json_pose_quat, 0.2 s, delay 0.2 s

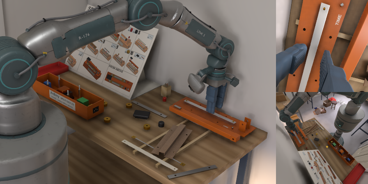R 754 -108 52, 0 0 -100, -99 -12 0, 31. Base. Camera -418 -1043 895, 58 67 -47, 77 -64 4
{"arm": {"position": [0.754, -0.108, 0.052], "rotation": [0.001, 0.749, -0.663, -0.001], "gripper": 0.031}, "base": [0.000, 0.000, 0.000]}

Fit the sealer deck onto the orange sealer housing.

{"arm": {"position": [0.764, -0.107, 0.028], "rotation": [-0.001, 0.749, -0.663, 0.000]}}
